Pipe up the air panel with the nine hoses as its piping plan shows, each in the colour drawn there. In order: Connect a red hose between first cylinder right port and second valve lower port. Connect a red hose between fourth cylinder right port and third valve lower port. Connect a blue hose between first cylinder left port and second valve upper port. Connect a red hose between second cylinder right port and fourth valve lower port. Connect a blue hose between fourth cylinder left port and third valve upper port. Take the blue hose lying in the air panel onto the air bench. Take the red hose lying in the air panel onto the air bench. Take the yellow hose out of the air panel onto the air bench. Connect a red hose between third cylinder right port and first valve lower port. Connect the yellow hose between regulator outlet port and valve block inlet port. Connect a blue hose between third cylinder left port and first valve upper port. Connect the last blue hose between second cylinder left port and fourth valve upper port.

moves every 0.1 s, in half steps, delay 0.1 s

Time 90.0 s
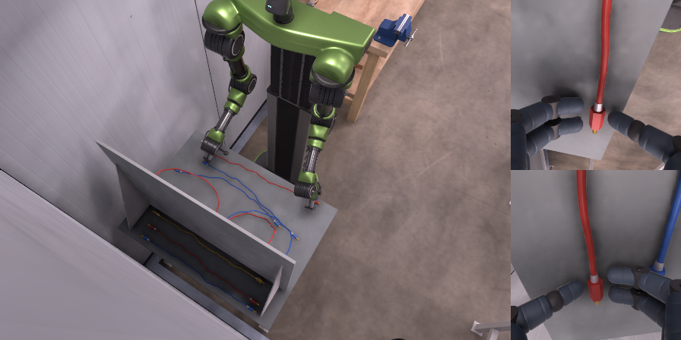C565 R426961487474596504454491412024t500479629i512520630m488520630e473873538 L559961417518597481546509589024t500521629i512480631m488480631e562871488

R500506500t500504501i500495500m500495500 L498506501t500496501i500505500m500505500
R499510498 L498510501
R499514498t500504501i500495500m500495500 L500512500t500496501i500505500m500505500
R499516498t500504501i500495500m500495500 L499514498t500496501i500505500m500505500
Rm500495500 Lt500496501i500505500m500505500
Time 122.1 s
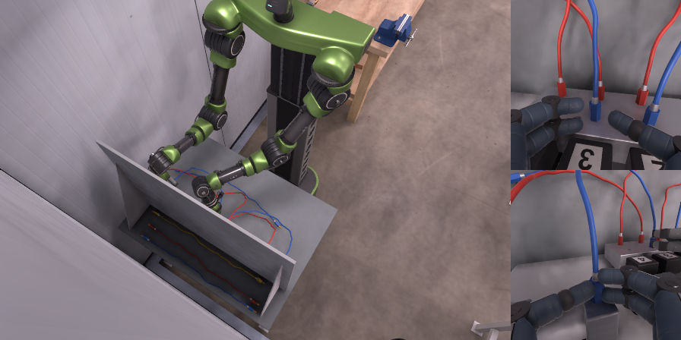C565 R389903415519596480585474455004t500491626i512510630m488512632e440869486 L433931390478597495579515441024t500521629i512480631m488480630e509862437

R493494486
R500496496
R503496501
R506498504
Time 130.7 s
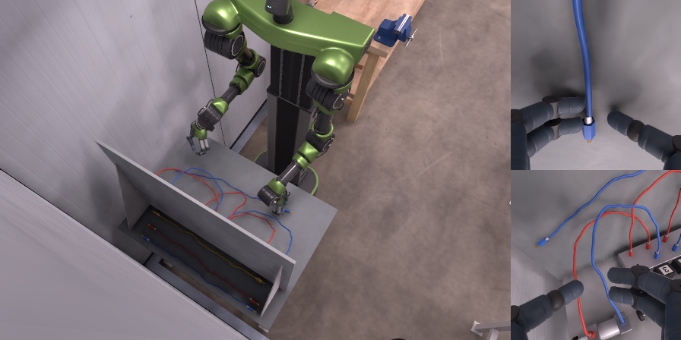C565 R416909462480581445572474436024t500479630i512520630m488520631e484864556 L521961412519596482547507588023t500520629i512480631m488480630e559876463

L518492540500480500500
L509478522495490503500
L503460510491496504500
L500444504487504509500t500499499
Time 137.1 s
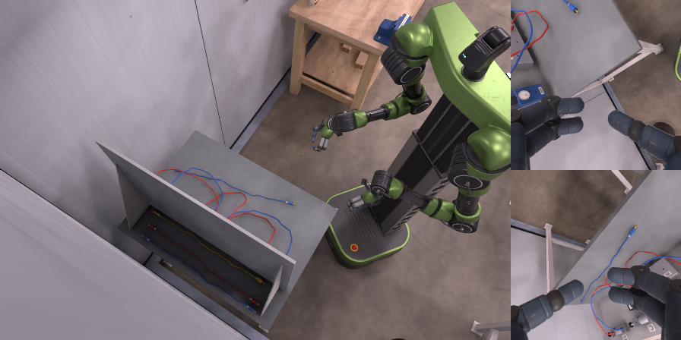C565 R554909470450581469518474405024t500479630i512520630m488520631e666864502 L596915393445581478578559521024t500521629i512480630m488480630e691870368

hold
hold
hold
hold
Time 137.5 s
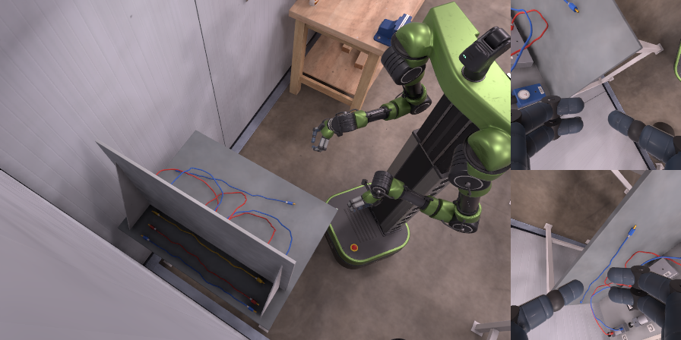C565 R555908469450581469518474405024t500479630i512520630m488520631e665864502 L596915392445581478578559521024t500521629i512480630m488480630e692870368

hold
B500501499
B501507495
B504518488
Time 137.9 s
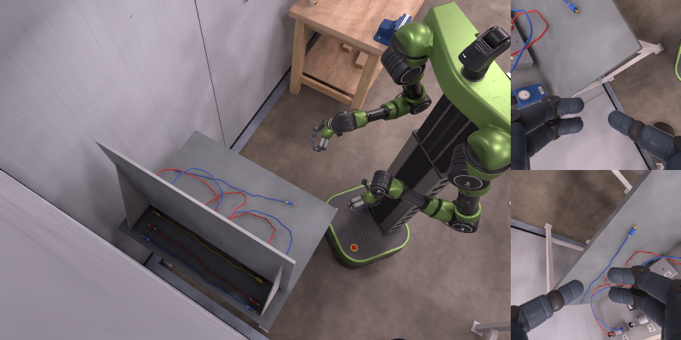C565 R555909470450581469518474405024t500479630i512520630m488520631e666864502 L596915392445581478578559521024t500521629i512480630m488480630e692870368

B507529480
B509539474
B510548468
B512555463
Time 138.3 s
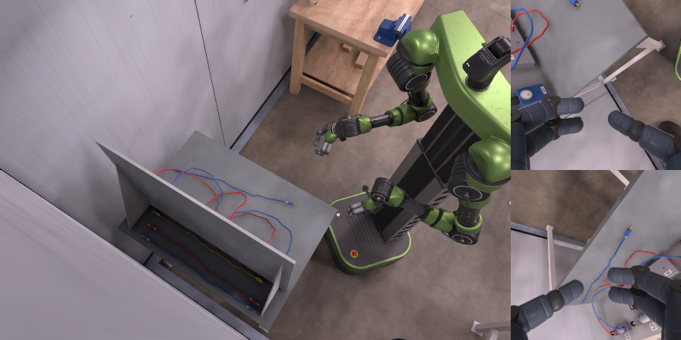C565 R559909463448581472512474404024t500479630i512520630m488520631e670864491 L595915383444581481579559516024t500521629i512480630m488480630e690870355

B514559459
B515561458
B514561458
B514559459
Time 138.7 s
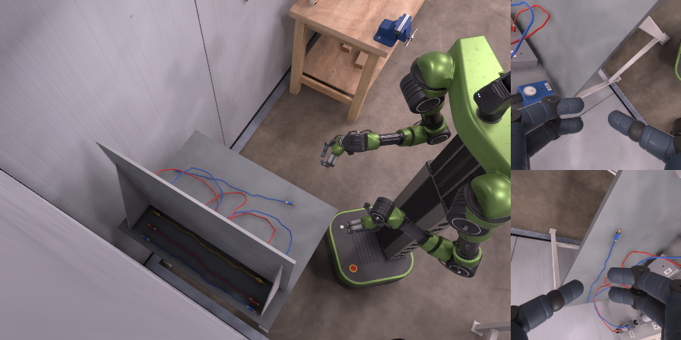C565 R565908448445581479500474403024t500479630i512520630m488520631e679864463 L591915365442581489581559506024t500521629i512480630m488480630e681870327

B513555462
B512550466
B509542471
B507533477
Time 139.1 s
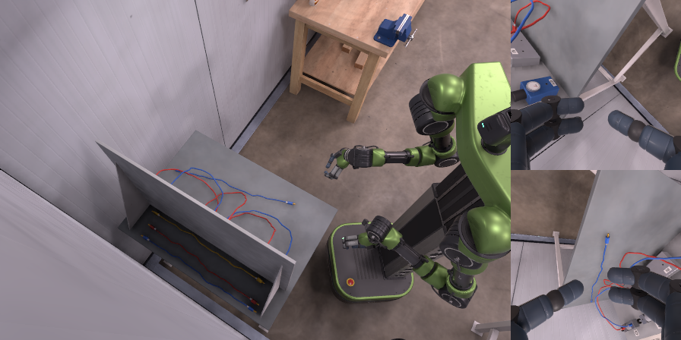C565 R568908435443581485489475404024t500479630i512520630m488520631e683864437 L585915349441581495581559498024t500521629i512480630m488480630e671870300

B505522485
B502511493
B503506494
B508512487
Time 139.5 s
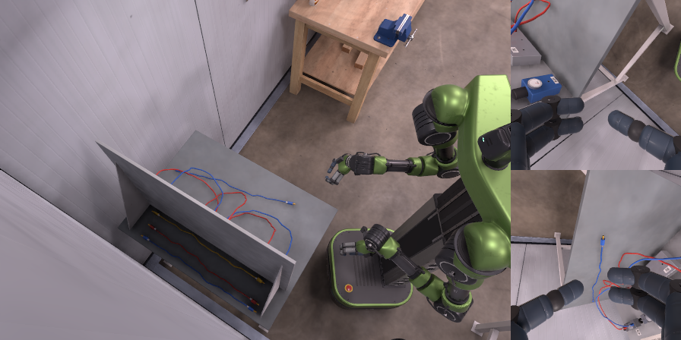C565 R569909430443581487486475404024t500479630i512520630m488520631e685864424 L583915343441581498581559494024t500521629i512480630m488480630e665870290

B516523475
B524534464
B531542455
B535548448
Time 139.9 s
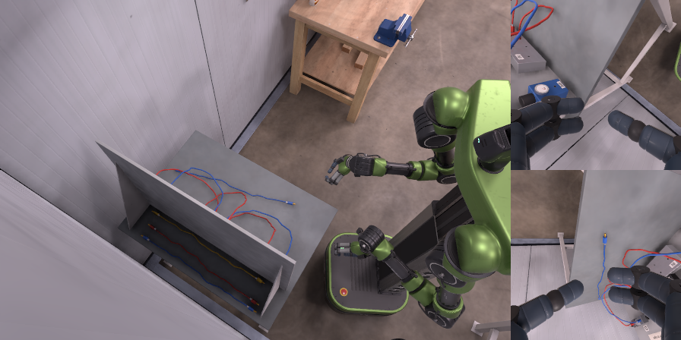C565 R567908427441581493476474406024t500479630i512520630m488520631e680864409 L572915339441581503580559486024t500521629i512480630m488480630e648870276

B537551445
B538551445
B536547448
B531541453
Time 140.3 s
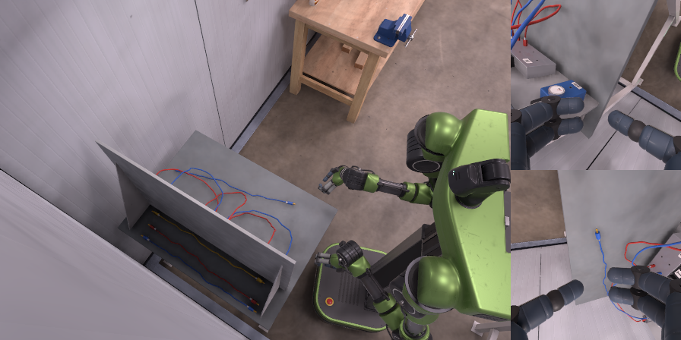C565 R561908419441581502463475411024t500479630i512520630m488520631e673864389 L553915332442581512577559475024t500521629i512480630m488480630e624870262

B525534461
B518526472
B510515484
hold
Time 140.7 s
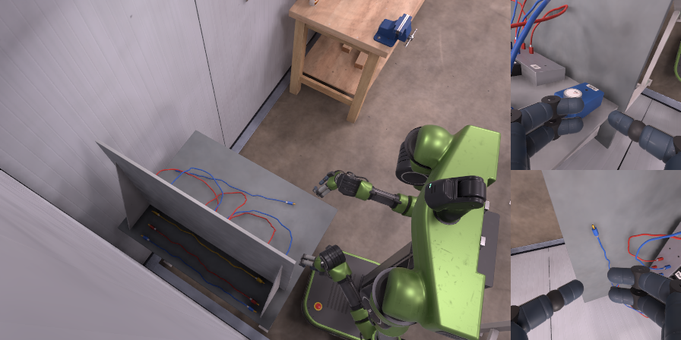C565 R556909416442581508453475415024t500479630i512520630m488520631e663864371 L539916330444581518574558467024t500521629i512480630m488480630e598870251

hold
hold
hold
hold
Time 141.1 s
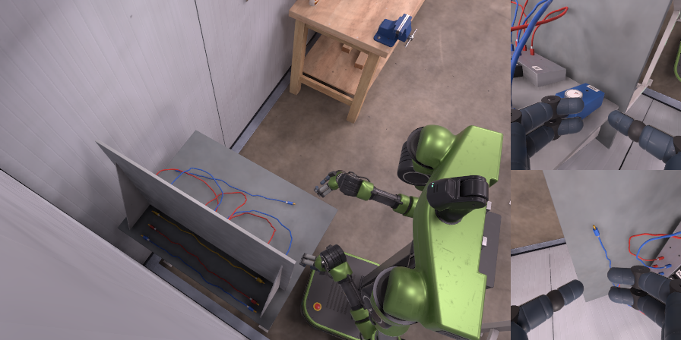C565 R558909417442581508453474415024t500479630i512520630m488520631e664864371 L541915331444581518574559466024t500521629i512480630m488480630e598870251

hold
hold
hold
hold
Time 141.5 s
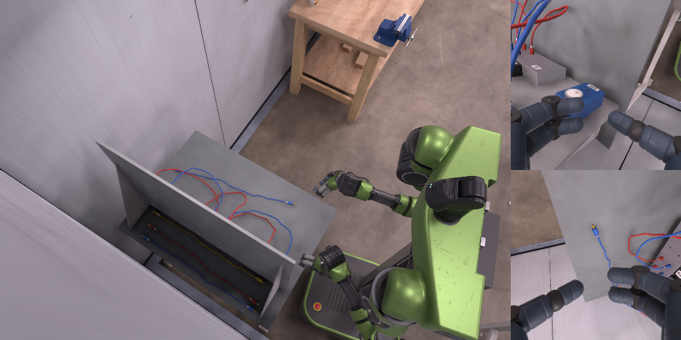C565 R557909416442581508453474415024t500479630i512520630m488520631e663864371 L540915330444581518574559467024t500521629i512480630m488480630e598870251

hold
L501498477498490500500
L496496450498480499500
L494494417495468497500
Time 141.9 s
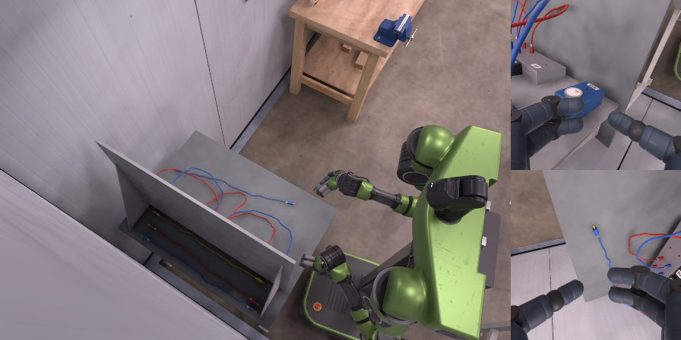C565 R558909417442581508453474415024t500479630i512520630m488520631e663864371 L540915329443581516574559468024t500521629i512480630m488480630e598870250

L491492399493460498500
L494488392492454500500
L493486397492452502500
L491482405493452504500
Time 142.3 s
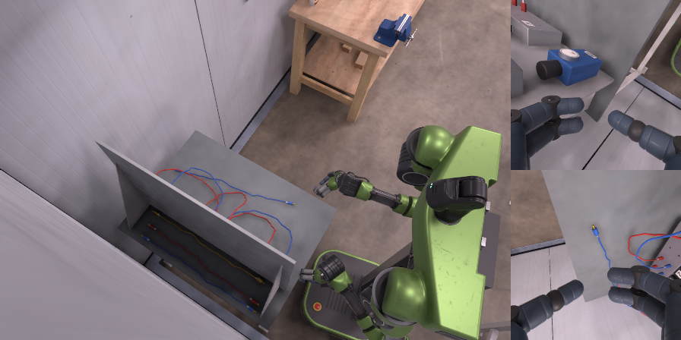C565 R557909417442581508453474415024t500479630i512520630m488520631e663864371 L539914313442582501580557483024t500521629i512480630m488480630e606866247

L488482412493450504500
L486480419493450506500
L485480423496450507500
L486478427496450509500
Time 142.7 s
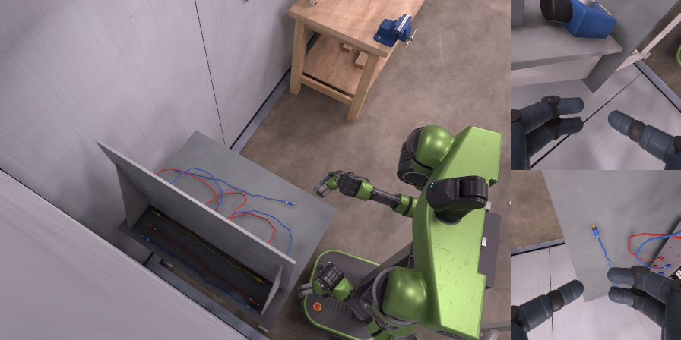C565 R558909417442581508453474415024t500479630i512520630m488520631e663864371 L537911299443580483581558503024t500521629i512480630m488480630e615864248

L486478429496450509500
L487478431496452509500
L485476434497452511500
L484476436497452511500
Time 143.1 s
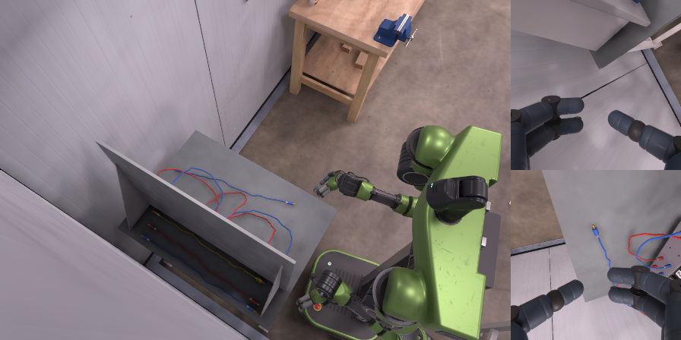C565 R558909417442581508453474415024t500479630i512520630m488520631e663864371 L535907287446577467575562523024t500521629i512480630m488480630e622863253

L483478440497452511500
L480478445499452513500
L475478451500452515500
L465478459504452517500
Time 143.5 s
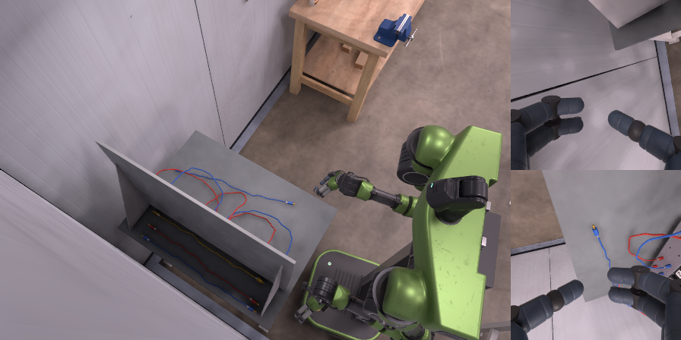C565 R558909417442581508453474415024t500479630i512520630m488520631e663864371 L532904277452574452562567541024t500521629i512480630m488480630e625863261

L454476466507454519500
L444476473510456522500
L436476477512458524500
L432476482516460523500
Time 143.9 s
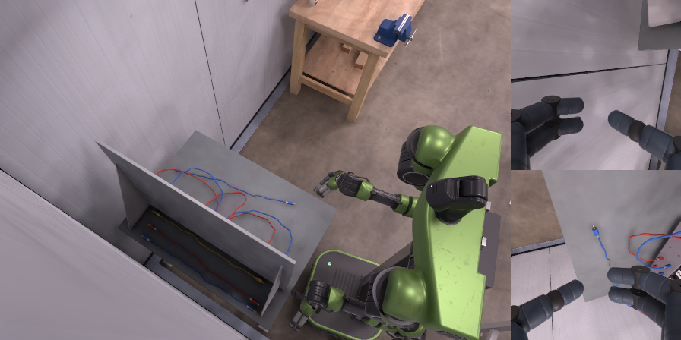C565 R558909417442581508453474415024t500479630i512520630m488520631e663864371 L525900272458571444542570557024t500521629i512480630m488480630e623866269

L428476483518460524500
L422476486520462524500
L417476488522462523500
L410476494524466523500
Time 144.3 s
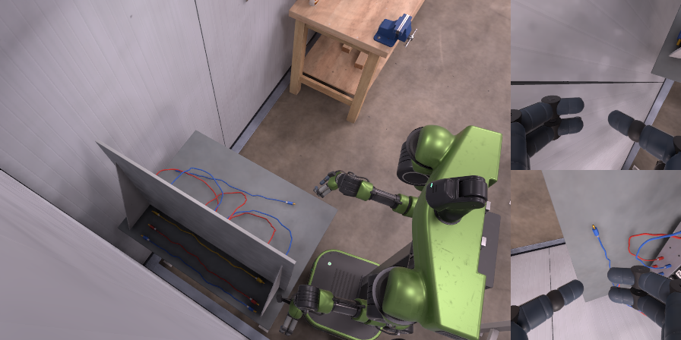C565 R557909417442581508453474415024t500479630i512520630m488520631e663864371 L514896269461572442519568571024t500521629i512480630m488480630e614871276

L402480502528468522500
L394490520533474517500
L387504543540482511500
L390524563544494501500
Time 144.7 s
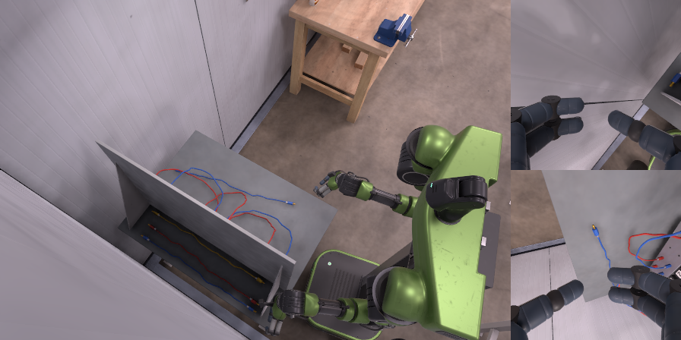C565 R557909417442581508453474415024t500479630i512520630m488520631e663864371 L495894271463578449498554584024t500521629i512480630m488480630e595875281

L401542576543504491500
L419558582541510484500
L437568586540516478500
L451574586538518472500
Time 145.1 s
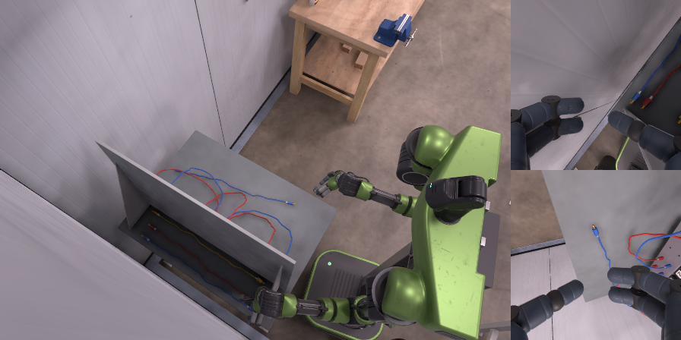C565 R557909417442581508453474415024t500479630i512520630m488520631e663864371 L482901283467588466502536593024t500521629i512480630m488480630e582876281

L464572585536518470500
L472564579532518471500
L481554571529516474500
L487540557523512478500
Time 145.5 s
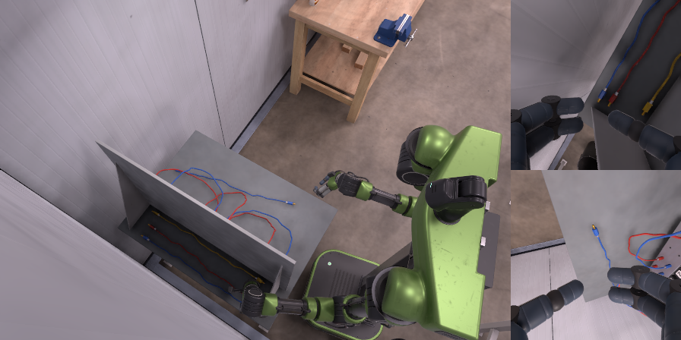C565 R557909417442581508453474415024t500479630i512520630m488520631e663864371 L476914298481598488516515598024t500521629i512480630m488480630e567875282

L492526541518508483500
L496514526
hold
hold
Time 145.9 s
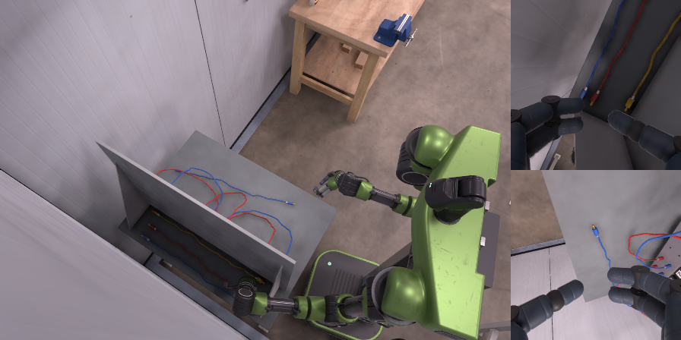C565 R557909417442581508453474415024t500479630i512520630m488520631e663864371 L474918303488599496520506598024t500521629i512480630m488480630e563874282

hold
hold
L505524495498504499500
L509552487496510499500
L513582476491514498500
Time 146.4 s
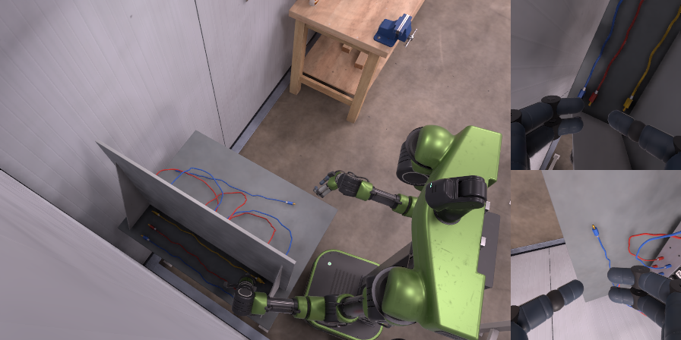C565 R557909417442581508453474415024t500479630i512520630m488520631e663864371 L475919303489599496521506598024t500521629i512480630m488480630e563874283

L517600469491516498500
L518606465492516500500
L520606464492516500500
L520598466494516500500
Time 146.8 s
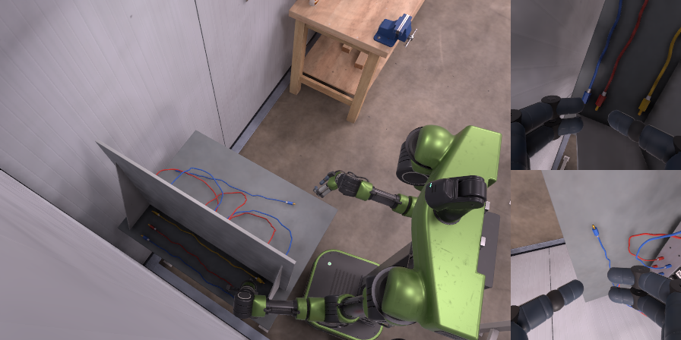C565 R557909417442581508453474415024t500479630i512520630m488520631e663864371 L476933299489599493529510595024t500521629i512480630m488480630e563874282

L521590468494514500500
L520576472496512501500
L517562475496510501500
L514546480498508500500
